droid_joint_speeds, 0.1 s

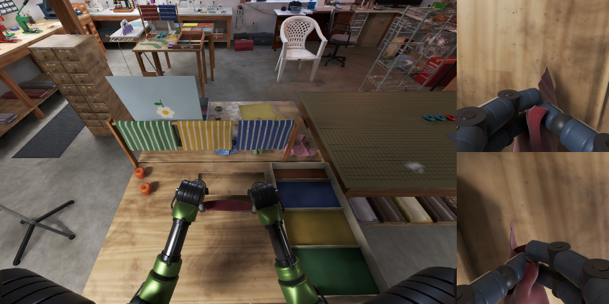R joints -19 -5 122 -16 -81 -157, 456 -121 137, -2 0 -100, -99 10 2, 0, tips 0 -8 145, 12 3 146, -12 5 147. L joints -18 -4 121 -11 -79 -164, 466 120 137, -2 0 -100, 100 0 -2, 0, tips 0 10 145, 12 -2 146, -12 -5 148. Torso joints 677. Base. Head 0 48. Camera 111 0 881, 67 0 -74, 0 -100 0

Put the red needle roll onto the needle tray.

[0.14, 0.19, -0.24, 0.08, 0.08, -0.11, 1.00, 0.000, 0.000, 0.000, 0.000, 0.000, 0.000, 0.000, 0.000, 0.000, 0.04, 0.22, -0.27, 0.03, 0.06, -0.03, 1.00, 0.000, 0.000, 0.000, 0.000, 0.000, 0.000, 0.000, 0.000, 0.000, 0.000, 0.000, 0.000, 0.00, 0.00, 0.00]
